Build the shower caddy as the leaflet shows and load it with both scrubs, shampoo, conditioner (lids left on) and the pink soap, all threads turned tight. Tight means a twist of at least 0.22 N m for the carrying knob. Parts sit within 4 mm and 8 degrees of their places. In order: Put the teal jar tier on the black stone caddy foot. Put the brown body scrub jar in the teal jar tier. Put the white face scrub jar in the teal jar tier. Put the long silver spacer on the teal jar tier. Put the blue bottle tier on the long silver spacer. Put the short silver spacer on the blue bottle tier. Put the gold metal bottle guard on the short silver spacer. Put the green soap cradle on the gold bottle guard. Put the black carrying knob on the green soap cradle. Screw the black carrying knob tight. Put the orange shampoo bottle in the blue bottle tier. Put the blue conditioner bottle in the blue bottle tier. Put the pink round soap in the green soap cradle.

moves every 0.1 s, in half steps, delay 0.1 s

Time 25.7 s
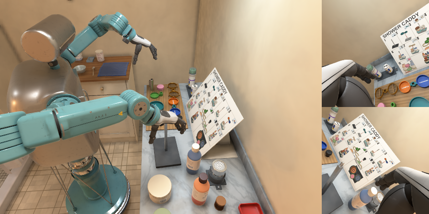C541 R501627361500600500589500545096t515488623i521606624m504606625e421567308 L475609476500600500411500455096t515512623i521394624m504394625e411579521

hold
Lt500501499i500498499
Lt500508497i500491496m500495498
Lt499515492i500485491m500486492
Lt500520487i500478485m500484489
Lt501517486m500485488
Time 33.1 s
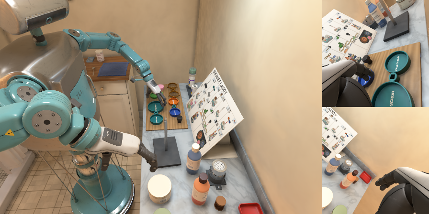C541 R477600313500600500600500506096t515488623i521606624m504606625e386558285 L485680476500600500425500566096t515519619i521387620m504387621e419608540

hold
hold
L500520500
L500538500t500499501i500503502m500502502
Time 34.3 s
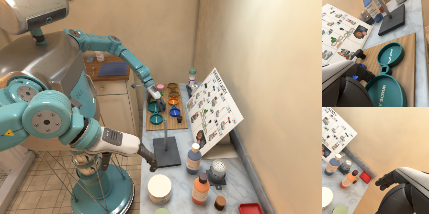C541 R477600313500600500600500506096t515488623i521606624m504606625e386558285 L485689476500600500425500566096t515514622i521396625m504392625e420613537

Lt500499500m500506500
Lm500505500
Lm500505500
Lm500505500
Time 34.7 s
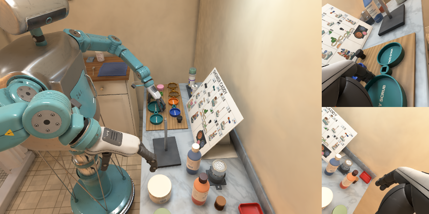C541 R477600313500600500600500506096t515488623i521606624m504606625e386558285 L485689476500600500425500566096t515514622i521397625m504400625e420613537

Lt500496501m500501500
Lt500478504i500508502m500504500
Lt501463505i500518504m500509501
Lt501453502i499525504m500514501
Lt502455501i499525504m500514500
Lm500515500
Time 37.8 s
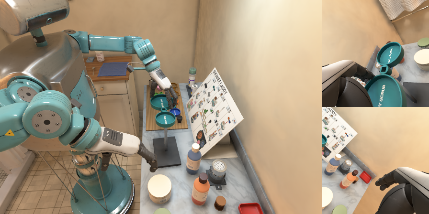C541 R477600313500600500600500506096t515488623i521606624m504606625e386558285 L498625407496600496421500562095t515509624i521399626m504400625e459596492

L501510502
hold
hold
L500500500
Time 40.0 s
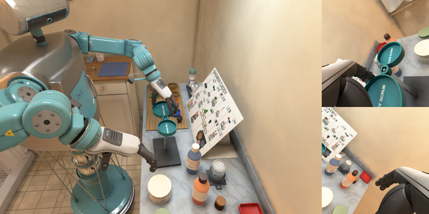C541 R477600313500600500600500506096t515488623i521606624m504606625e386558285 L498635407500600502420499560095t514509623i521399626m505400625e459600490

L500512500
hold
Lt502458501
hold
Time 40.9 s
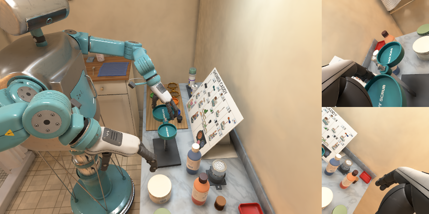C541 R477600313500600500600500506096t515488623i521606624m504606625e386558285 L499641407500600502420499560095t515509623i521399626m505400625e458603490

L500580500
L498588500
L498592500
L498592500
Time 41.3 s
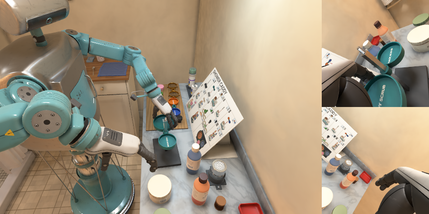C541 R477600313500600500600500506096t515488623i521606624m504606625e386558285 L499658407500600502420499560095t515509623i521399626m504400625e456610490

L500592500498498500500e483540494
L500588500
L500578500
L500566500t502459501m500516500
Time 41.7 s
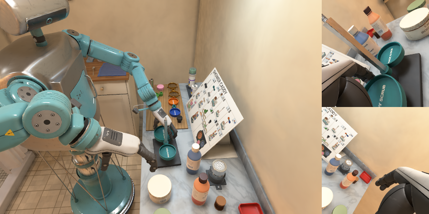C541 R477600313500600500600500506096t515488623i521606624m504606625e386558285 L498677407500600501420499560095t515509623i521399626m505400625e452619488

L500548500
L498532500t502469503i499518503m500512500
L500516500t500490502i500506501m501504500
L500506500t499500500i500499500m501499500
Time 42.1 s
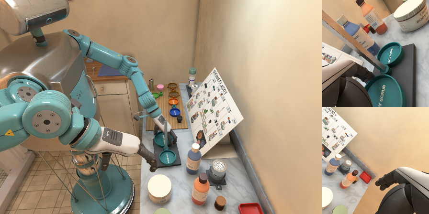C541 R477600313500600500600500506096t515488623i521606624m504606625e386558285 L498686407500600501420499560095t515510623i521399626m504399625e449624486

Lt499501500i500499500m501499500
Lt500501500i500499500m500498500
Lt500501500i500499500m500498500
Lt500504499i500496498m500494499
Lt500508496i500491495m500492497
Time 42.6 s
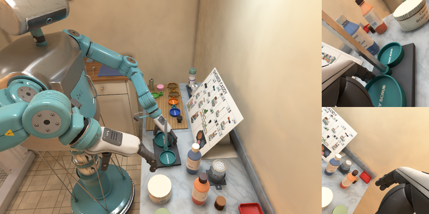C541 R477600313500600500600500506096t515488623i521606624m504606625e386558285 L498686407500600501420500560096t515513623i521396625m504396625e449625486

Lt500505497i500490494
hold
Li500498498
Lt500499501i500501501
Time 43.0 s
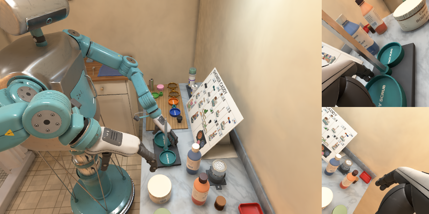C541 R477600313500600500600500506096t515488623i521606624m504606625e386558285 L498686407500600501420500560096t515520619i521388621m504389623e449625486

hold
Lt500499500i500502501
hold
hold
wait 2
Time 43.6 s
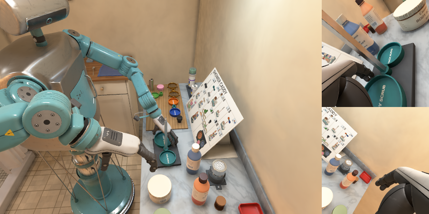C541 R477600313500600500600500506096t515488623i521606624m504606625e386558285 L498686407500600501420500560096t515517620i521389621m504389622e449625486

Rt500497499i500504498m500502499
Rt499489495i500513494m500508496
Rt498482490i500518489m500513492
Rt502480486i500521484m500519486
Rt500486488m500513489
Rm500511491
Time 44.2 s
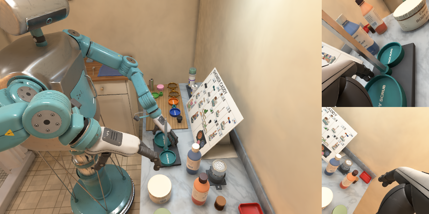C541 R477600313500600500600500506096t514471614i521622616m504619617e386558285 L498686407500600501420500560096t515517620i521389621m504389622e449625486

hold
hold
Rt501502502i500497503m500497503 L501474504
Rt501508507i500491508m500491508 L501448513
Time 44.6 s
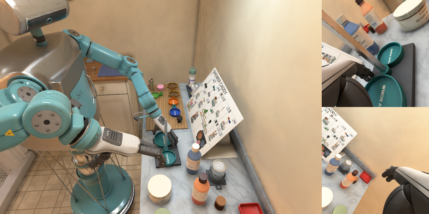C541 R477600313500600500600500506096t514464607i521629607m504630609e386558285 L498686407500600501420500560096t515517620i521389621m504389622e449625486

Rt501512510i500488510m500488510 L501424529500502500500e514460541
Rt500511508i500487509m500488509 L498414547502504500500e512452557
Rt500508505i500487508m500488508 L495410559500506500500e506450567
Ri500494504m500494504 L490412565500506502500
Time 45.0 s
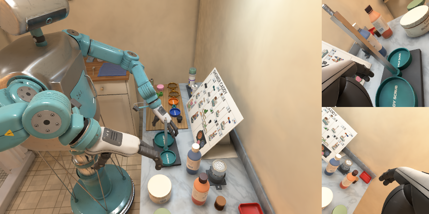C541 R477600313500600500600500506096t515475616i521618617m504618618e386558285 L498672412501600502421500561096t515517620i521389621m504389622e451618494

Rt500504502i500495503m500495503 L484416570500506502500
Rt500504502i500498501 L481418576500506500500
Rt500504502m500498500 L478422579500508500500
Rt500504500i500493502m500496500 L473426580501508502500
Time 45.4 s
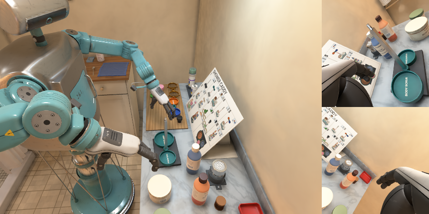C541 R477600313500600500600500506096t515482620i521610622m504610624e386558285 L495652429501600501424500565096t515517620i521389621m504389622e448606514

Rt500498499i500500501m500499500 L471430581501508502500
Rt500505502i500498501m500499501 L469430581500510502500
Rt500515504i500492502m500496501 L469432583500510502500e449452572
Rt501526505i500484503m500492501 L466434584500510502500
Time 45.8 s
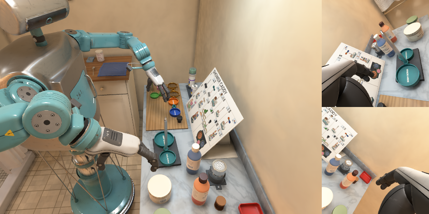C541 R477600313500600500600500506096t515483620i521609623m504609624e386558285 L490639443501600501428500569096t515517620i521389621m504389622e441600525

Rt500496499i500507497m500502499 L466434584500512502500
L466434584500514502500
Rm500506499 L468438585500516502500
L469444581500518502500
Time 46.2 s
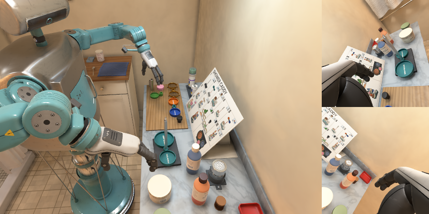C541 R477600313500600500600500506096t515490623i521606624m504607624e386559285 L482625461501600500434500575096t515517620i521389621m504389622e428591539

L474454568500518500500
L481468551500518500500
L489484528
L498494510500504502500
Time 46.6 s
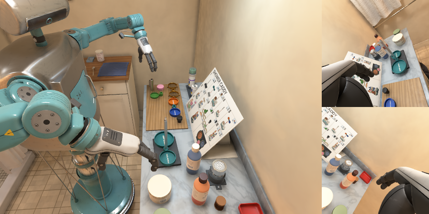C541 R477600313500600500600500506096t515485621i521609622m504609623e386559285 L476615476501600500445501583096t515517620i521389621m504389622e416587546

hold
hold
hold
R502502500
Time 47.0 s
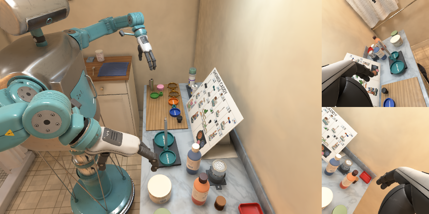C541 R477600313500600500600500506096t515484621i521610622m504609623e386558285 L476615476500600500445500584096t515517620i521389621m504389622e416587546

R506510501500496500500
R516524504498492500500
R527542509498488501500
R538560514498484501500e550550484
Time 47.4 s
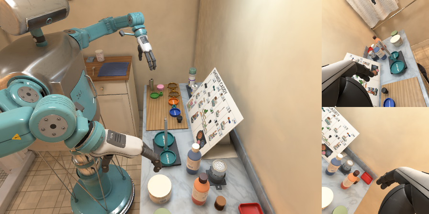C541 R480605314500600499599500511096t515484621i521610622m504609623e389561284 L476615476500600500445500584096t515517620i521389621m504389622e416587546

R545578520498478501500e556572481
R547594526498476500500
R545608534498476500500
R541618541500476500500
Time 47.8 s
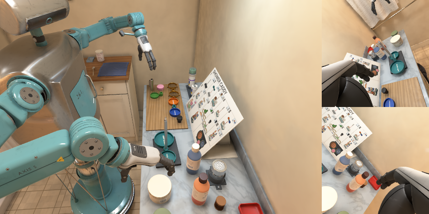C541 R489623319499600498596501527096t515484621i521610622m504609623e402578281 L476615476500600500445500584096t515517620i521389621m504389622e416587546

R533626548500476498500e547608510
R524628552500478498500e535610517
R513624553502482499500e525608525
R505612555502484499500e517602531
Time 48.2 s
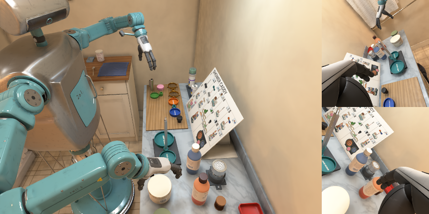C541 R495647328500600498591501541096t515484621i521610622m504609623e409596283 L476615476500600500445500584096t515517620i521389621m504389622e416587546

R497600551502486500500e506590533
R493584544500490500500e500574531
R493564535500494500500e496554524
R494542523500496500500e497536518
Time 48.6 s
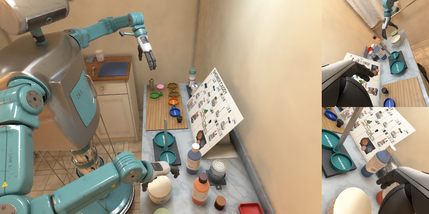C541 R494668339500600500587500549096t515484621i521610622m504609623e411617291 L476615476500600500445500584096t515517620i521389621m504389622e416587546

R497520512e498518508
Re498506501
hold
R500498500
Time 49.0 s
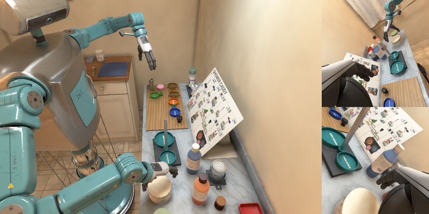C541 R493670341500600499587500550096t515484621i521610622m504609623e411620292 L476615476500600500445500584096t515517620i521389621m504389622e416587546

hold
R500502500
R500520500502498500500
R498538500t500502501i500496502m500498501
R498544500t500504502i500495502m500496502
R500536500m500496502
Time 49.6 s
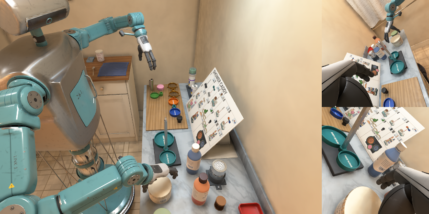C541 R493674341500600500586500550096t515485621i521609623m504609623e411621293 L476615476500600500445500584096t515517620i521389621m504389622e416587546

R500520500m501500500
Rt500510502i500494502m500498500
R500502500t500501500i500501500m500499500
Rt500509503i500495502m500491501
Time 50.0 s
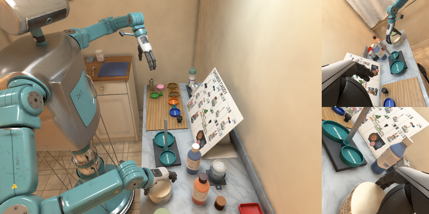C541 R493679341500600500586500550096t515493624i521602625m504606625e410623294 L476615476500600500445500584096t515517620i521389621m504389622e416587546

Rt500516504i500489503m500488501
Rt501526503i500482503m500486500
R500500500t501526503
Rm500490500
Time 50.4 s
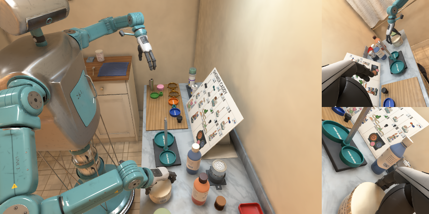C541 R493679341500600500586500551090t515495625i521600626m504600625e410623294 L476615476500600500445500584096t515517620i521389621m504389622e416587546

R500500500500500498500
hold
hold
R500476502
